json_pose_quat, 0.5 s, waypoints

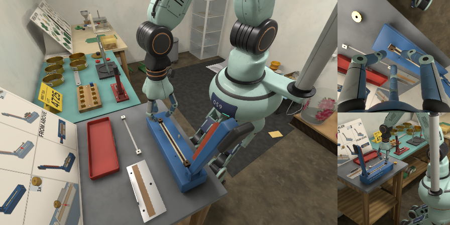R 370 -27 109, 1 0 -100, 9 100 0, 38, tips 0 -27 147, 23 13 147, -23 13 147. Base. Camera 586 342 498, -42 -61 -67, -81 58 -2
{"arm": {"position": [0.370, -0.027, 0.109], "rotation": [0.003, 0.046, 0.999, 0.000], "gripper": 0.038, "thumb": [0.000, -0.027, 0.147], "index": [0.023, 0.013, 0.147], "middle": [-0.023, 0.013, 0.147]}, "base": [0.000, 0.000, 0.000]}

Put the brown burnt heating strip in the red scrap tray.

{"arm": {"position": [0.363, -0.033, 0.097], "rotation": [0.000, 0.090, 0.996, -0.002], "middle": [-0.022, 0.014, 0.147]}}
